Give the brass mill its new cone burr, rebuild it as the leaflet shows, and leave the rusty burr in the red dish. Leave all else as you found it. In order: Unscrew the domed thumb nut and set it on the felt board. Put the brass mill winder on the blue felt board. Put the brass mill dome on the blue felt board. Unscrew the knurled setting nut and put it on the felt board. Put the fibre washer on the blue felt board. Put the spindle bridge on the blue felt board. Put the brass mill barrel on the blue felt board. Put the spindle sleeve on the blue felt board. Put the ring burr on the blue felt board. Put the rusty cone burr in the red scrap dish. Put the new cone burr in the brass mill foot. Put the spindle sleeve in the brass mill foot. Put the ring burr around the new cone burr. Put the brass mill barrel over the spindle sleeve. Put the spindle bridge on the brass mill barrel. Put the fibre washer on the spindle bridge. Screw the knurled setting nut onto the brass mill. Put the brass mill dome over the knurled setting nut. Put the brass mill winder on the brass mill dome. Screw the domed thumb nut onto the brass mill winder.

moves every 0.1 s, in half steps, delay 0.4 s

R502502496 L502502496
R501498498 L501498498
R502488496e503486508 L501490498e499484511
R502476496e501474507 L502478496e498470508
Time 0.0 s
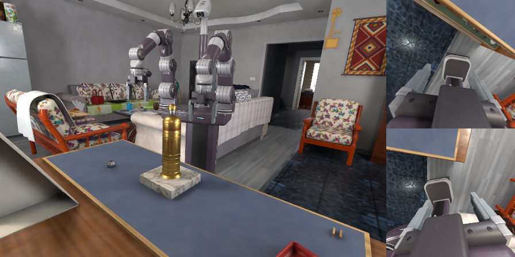C514 R425534518500600500405500532094e453444571 L510548469500600500405500532094e534453519

R502466496e502462505 L502466496e498458508
R502456496e503458508 L502456496e501454512
R502448496e503454511 L500448496e501450514
R502448496e503452511 L501450498e501450512
R502452496e503452508 L501454498e499450511
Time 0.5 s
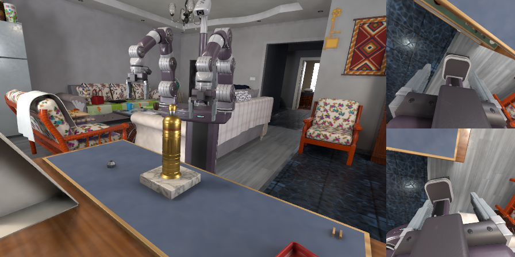C514 R425530519500600500405500532094e453441571 L510545469500600500405500532094e534451519

R502456496e501452507 L502458496e498450508
R502458496e501454507 L502460496e498450508
R502458496e501454507 L502460496e500452509
R502458496e503454508 L502458496e499450511
R502458496e503454508 L502456496e499450511
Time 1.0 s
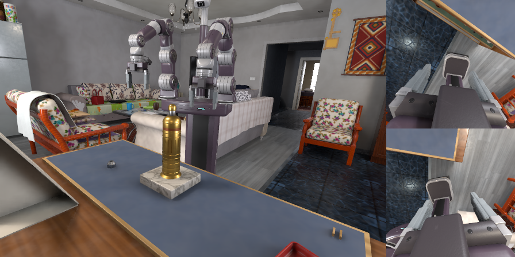C514 R425517518500600499405500532094e453429571 L510531469500600500405500532094e534439520

R502456496e502454510 L501456498e499452511
R502456496e503454508 L500458496e499452511
R502458496e501456507 L500460496e498452508
R502458496e503456508 L502460496e499452511
R502458496e503456508 L502458496e499452511
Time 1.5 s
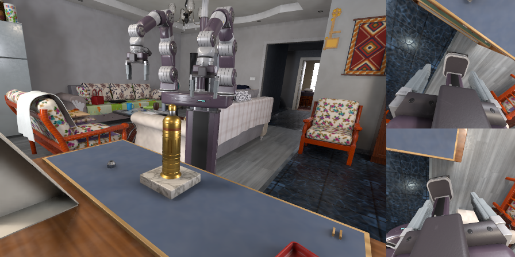C514 R425504518500600500405500532094e453415571 L510519469500600500405500532094e534425520

R502460496e501456507 L502460496e499452511
R502468496e500458504 L501468498e496454507
R502478496e498466504 L502480496e497464505
L502492496
hold
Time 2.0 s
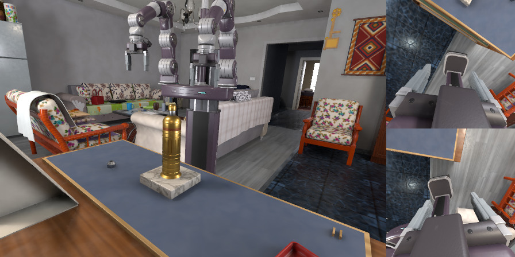C514 R425494519500600500405500532094e453406571 L510508469500600500405500532094e534416520

hold
hold
hold
hold
B503504498
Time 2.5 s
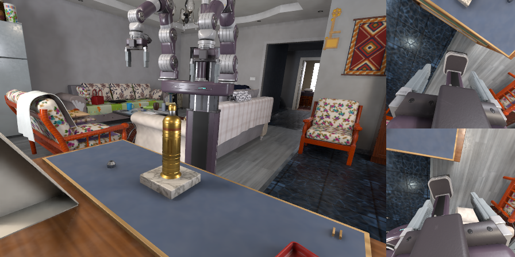C514 R425490519500600500405500532094e453400570 L510505469500600500405500532094e534409519

B508511494
B514520488
B520528484
B526535480
B531541476
B535546473
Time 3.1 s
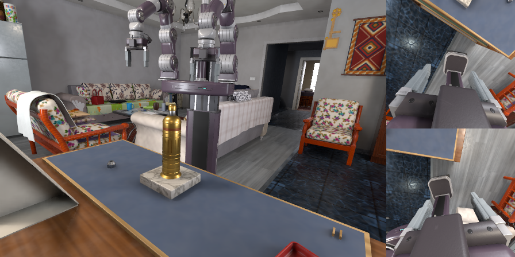C514 R425490518500600499406501533094e454400569 L510504468500600499406501533094e535409517

B539550470
B542555467
B543558467
B542558468
B542557468
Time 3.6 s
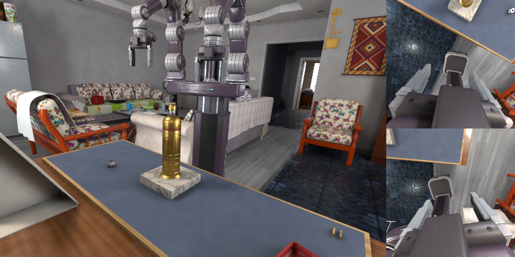C514 R434491500501600500409500541094e471400551 L514506443501600500409500541094e546409491

R477508492 B542555468
B541552469
B538548472
B533543475
B527537479
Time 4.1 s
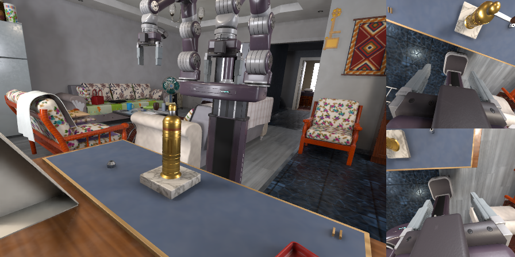C514 R448489483499600499413500550094e484400529 L522504417499600499413500550094e553409463

B522531483
B516523487
B510516493
L486502504
hold
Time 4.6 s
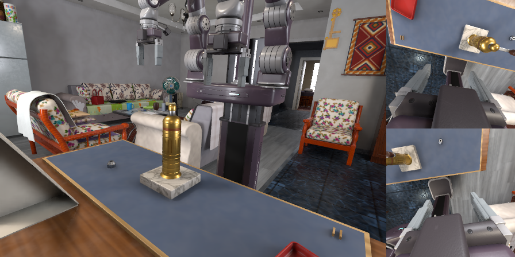C514 R453490463500600500419500558094e496400507 L520505390500600500419500558094e558409434

hold
hold
hold
hold
hold
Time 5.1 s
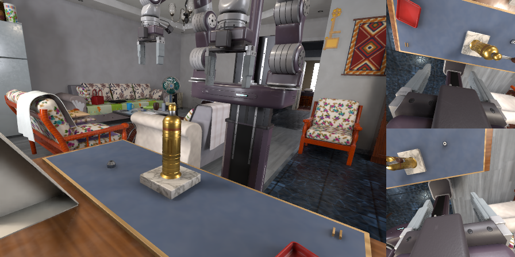C514 R455490456500600500420500560094e497400500 L520505382500600500420500560094e557409426

hold
hold
hold
R505508491500508500460 L505510494500506500460
R512514473500516500460 L515522481500514500460
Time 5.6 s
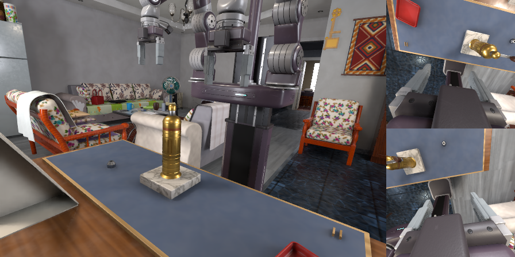C514 R455490457500600500420500560094e497400500 L520505383500600500420500560094e557409427

R524520450500526500460 L527538462500526500460
R530526434500534500475 L535548451500534500480
R531530428498538499500 L540556446498538499500
R531532428498540499500 L542556445498538499500
R532530431498540499500 L540552449498538499500
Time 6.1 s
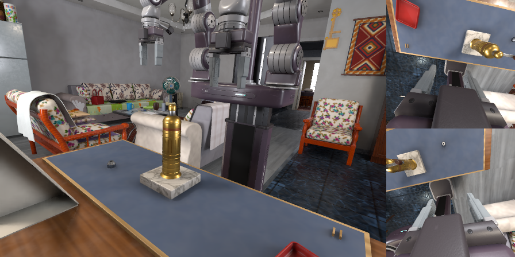C514 R457491454500600500425500566054e496400497 L522507381500600500425500566054e557410423

R532530431498540499500 L539550453498538499500
R532530431496540498500 L531542462498530499500
R531532428496542498500 L523530474498522499500
R531532428498540499500 L511516488
R533532429498540499500
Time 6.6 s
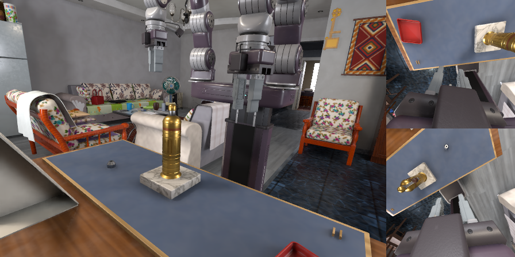C514 R465498437499600501449499586038e493403487 L532520368500600501448499585035e557416413

R535530430497540501500
R536530428497540501500
R536530427498540499500
R532528431496540498500
R526524446496536498500
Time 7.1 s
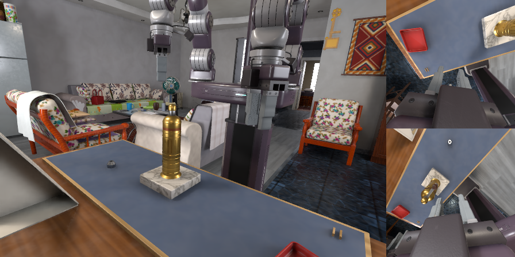C514 R473505418500600501483499598038e492409472 L537526361500600500463500593035e558420407

R520520463497528501500
R512522477497516501500
R507526486
R504518493
hold
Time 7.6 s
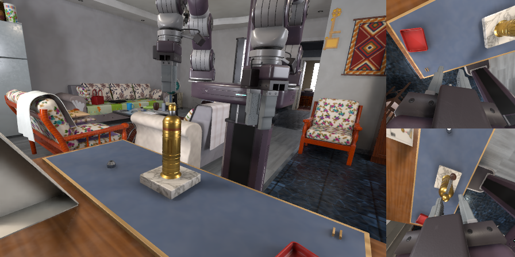C514 R482512399500600501520499598038e494419457 L537526361500600500462500593035e558420407

hold
hold
hold
hold
hold
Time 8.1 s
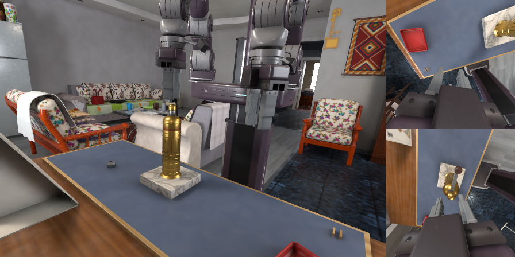C514 R484516395499600500525500597038e494421454 L537526361500600500462500593035e558420407

R499504506 L497500505
hold
R497502505
L500502504
hold
R500504504
R502512505 L498500504
R502522505
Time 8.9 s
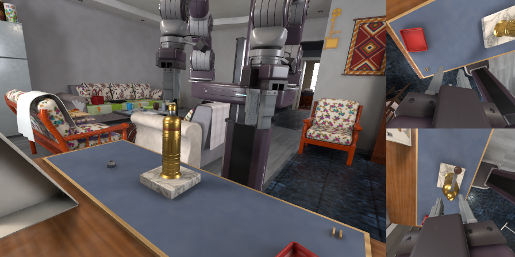C514 R484516396499600500524500597038e494421454 L537526362500600500462500593035e557420407

R502530505
R500532504
R500528504
R500520504
R500510504
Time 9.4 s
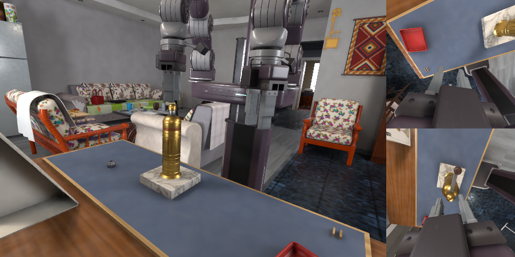C514 R484519396499600500524500597038e494422453 L537526362500600500462500593035e557420407

hold
hold
R498500504501500498477
hold
hold
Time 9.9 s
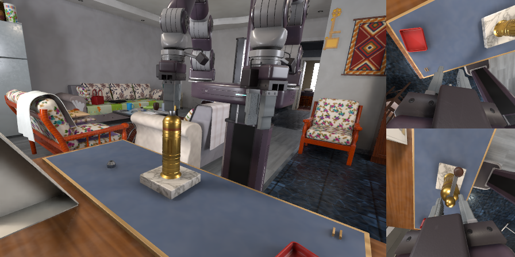C514 R484524396499600500524500597038e493424451 L537526362500600500462500593035e557420408

R501502507
R501502507500494500500
R501502507500456500500
R501502507500414500490
R501502507500390500500
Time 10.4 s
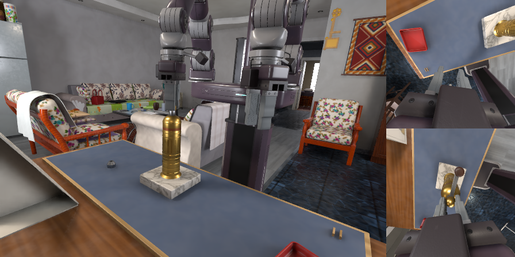C514 R484524396500600500524500597023e493424451 L537526362500600500462500593035e557420407

R499502506500384500500
R501502507500384500500
R501502507500386500500
R501502507501386498500
R499502506501386498500
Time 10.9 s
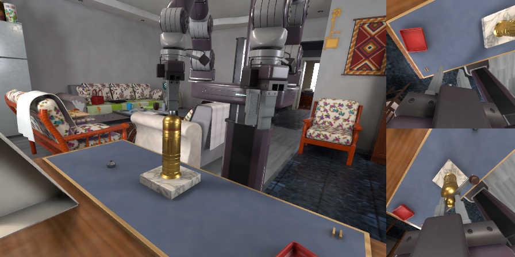C514 R484524396500600500465500594023e493424451 L537526362500600500462500593035e557420408

R501502507501386498500
R501502507500386500500
R501502507500386500500
R501504507500386500500
R501504507502384501500
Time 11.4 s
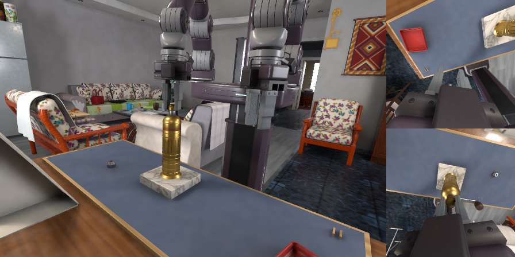C514 R484524396500600500400500509023e493424451 L537526362500600500462500593035e558420408

R501504507502386501500
R501504507500386500500
R499504506500386500500
R499504506500386500500
R499504506500384500500
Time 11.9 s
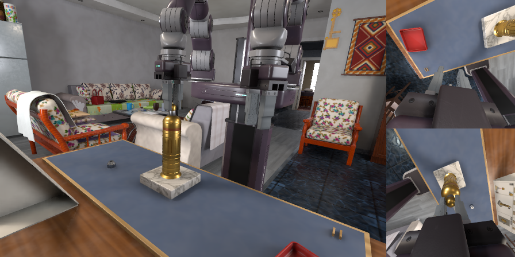C514 R484524396500600500432500427023e493424451 L537526362500600500462500593035e557420408

R499504506500386500500
R499502506500386500500
R500502504500386500500
R500502504500392500500
R500502504500430500500
